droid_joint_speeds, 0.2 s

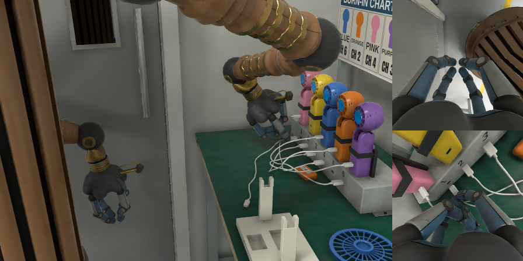R joints 0 68 -103 74 37 -85 -65, 749 95 851, 52 -28 -81, -71 38 -59, 0, tips 0 36 115, 10 1 178, -1 -7 140, -9 1 178. L joints -34 -54 11 127 5 -66 137, 205 281 670, 16 0 -99, 34 -94 6, 16, tips 0 18 179, 18 0 178, 0 -18 179, -17 0 178. Torso joints 423. Base. Camera -193 -755 1386, 52 76 -38, 81 -58 -4

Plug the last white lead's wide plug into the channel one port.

[0.01, 0.00, 0.00, -0.01, 0.00, 0.01, -0.01, 1.00, 0.000, 0.000, 0.000, 0.000, 0.000, 0.000, 0.000, 0.000, 0.000, 0.000, 0.000, 0.000, 0.00, 0.00, 0.00, 0.00, 0.00, 0.00, 0.00, 0.92, 0.000, 0.000, 0.000, 0.000, 0.000, 0.000, 0.000, 0.000, 0.000, 0.000, 0.000, 0.000, 0.000, 0.000, 0.000, 0.00]
